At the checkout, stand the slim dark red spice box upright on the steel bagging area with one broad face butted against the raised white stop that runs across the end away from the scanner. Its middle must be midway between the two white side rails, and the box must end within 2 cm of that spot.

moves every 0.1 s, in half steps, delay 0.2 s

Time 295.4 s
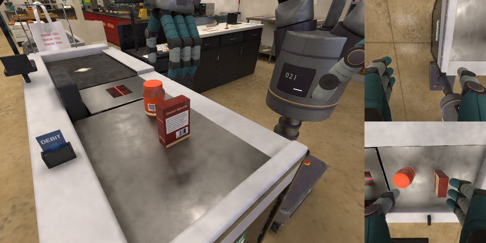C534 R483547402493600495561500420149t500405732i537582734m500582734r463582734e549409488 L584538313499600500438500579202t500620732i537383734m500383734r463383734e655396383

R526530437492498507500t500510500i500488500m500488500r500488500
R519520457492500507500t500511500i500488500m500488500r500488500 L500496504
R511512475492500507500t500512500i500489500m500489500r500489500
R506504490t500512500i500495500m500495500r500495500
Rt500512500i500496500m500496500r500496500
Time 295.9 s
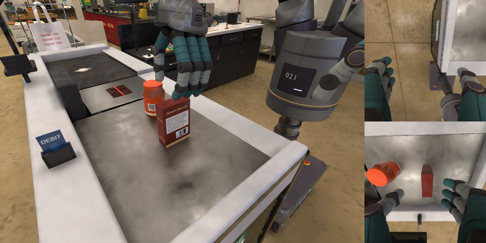C534 R489555386487599491560501420116t500420732i537564734m500564734r463564734e552413478 L584538313499600500438500579202t500620732i537383734m500383734r463383734e655396383

Rt500511500i500498500m500498500r500498500
Rt500501500i500499500m500499500r500499500
Rt500506500i500496500m500496500r500496500
R501496502t500503500i500499500m500499500r500499500
Rt500505500
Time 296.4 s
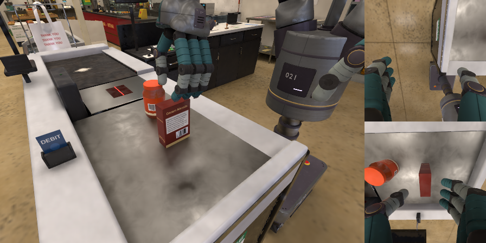C534 R489555386486599490561500421100t500431732i537560734m500560734r463560734e552412478 L584538313500600500438500579202t500620732i537383734m500383734r463383734e655396383

R502494503t500505500i500499500m500499500r500499500
R501494506t500502500i500501500m500501500r500501500 L502496503
Rt500502500
hold
hold
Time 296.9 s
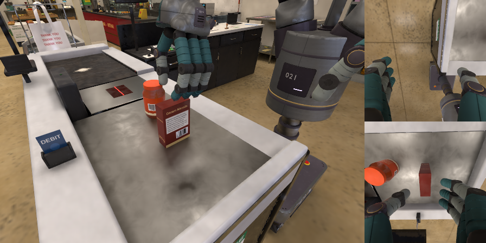C534 R489554386486598490561500421095t500436732i537559734m500559734r463559734e552412479 L584538313500600500438500579202t500620732i537383734m500383734r463383734e655396383

R498514501t500503500i500497500m500497500r500497500
R496536500t500505500i500495500m500495500r500495500
R493560500t500505500
R488572500498498501500t500505500i500495500m500495500r500495500 L499496503
R490570499t500505500i500496500m500496500r500496500
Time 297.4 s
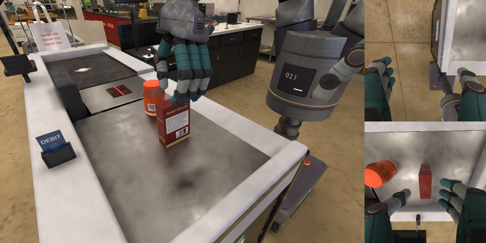C534 R488562386486599490561500421087t500440732i537556734m500556734r463556734e550416476 L584538313499600500438500579202t500620732i537383734m500383734r463383734e655396383

R491558501t500506499
R496536500t500502500
R498522504t500506499i500496499m500496499r500496499
R499506503t500500501i500499500m500499500r500499500
Rt500499500
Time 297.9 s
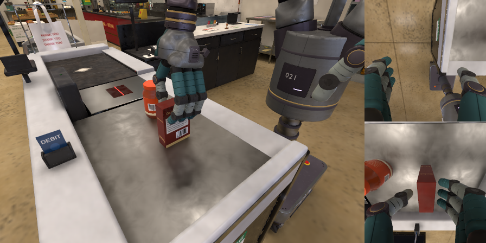C534 R486576385486599490561500421077t500446732i537551734m500551734r463551734e546424472 L584538313499600500438500579202t500620732i537383734m500383734r463383734e655396383

hold
hold
Rt500503500i500497500m500497500r500497500
Rt500509500i500492500m500492500r500492500
Rt500512500i500488500m500488500r500488500
Rt500512500i500488500m500488500r500488500
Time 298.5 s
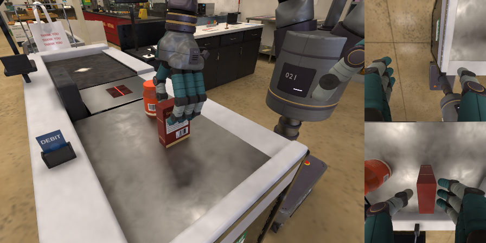C534 R486576385486598489561500421071t500449732i537548735m500548735r463548735e546424472 L584538313500600500438500579202t500620732i537383734m500383734r463383734e655396383

Rt500512500i500488500m500488500r500488500
Rt500512500i500488500m500488500r500488500
Rt500501500i500499500m500499500r500499500
Rt500505498i500499499m500499499r500499499
Rt500510496i500496498m500496498r500497498
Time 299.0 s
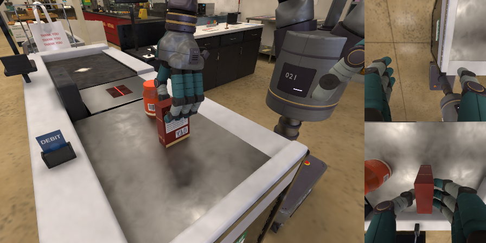C534 R486576385486598489561500421042t500463732i537533735m500533735r463533735e546424472 L584538313500600500438500579202t500620732i537383734m500383734r463383734e655396383

R499498503t500513496i500494498m500494498r500494498
R499494503t500511497
R503484501t500511497i500493498m500493498r500493498
R506474494
R515466478
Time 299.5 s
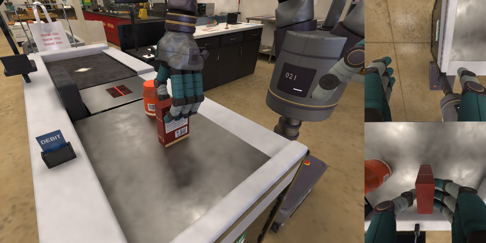C534 R486576385486598489561500421040t500465731i537533734m500533734r463533734e546423472 L584538313500600500438500579202t500620732i537383734m500383734r463383734e655396383

R524466458
R538474434
R546486420500500500500
R549494414
R548496415498500501500
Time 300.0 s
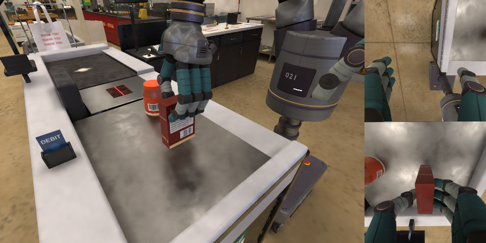C534 R493570371487599489561500421039t500465731i537533734m500533734r463533734e550424465 L584538313499600500438500579202t500620732i537383734m500383734r463383734e655396383

R548496415497500499500
R549496416
R548496415
R548498415
R545504418
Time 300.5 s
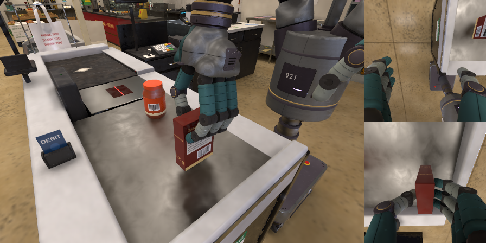C534 R505570348488599490561499421039t500465731i537533734m500533734r463533734e557434450 L584538313499600500438500579202t500620732i537383734m500383734r463383734e655396383

R544512424
R536518438496500500500
R528518452
R516512472
R510506485
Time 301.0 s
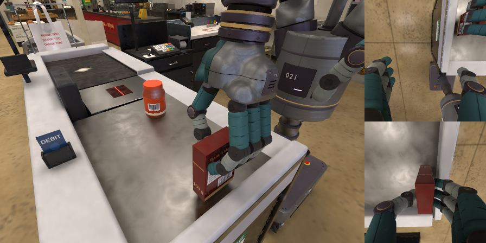C534 R515574329488599490561499421039t500465731i537533734m500533734r463533734e564447436 L584538312499600500438500579202t500620732i537383734m500383734r463383734e655396383

R504498495
hold
hold
R500496504
hold
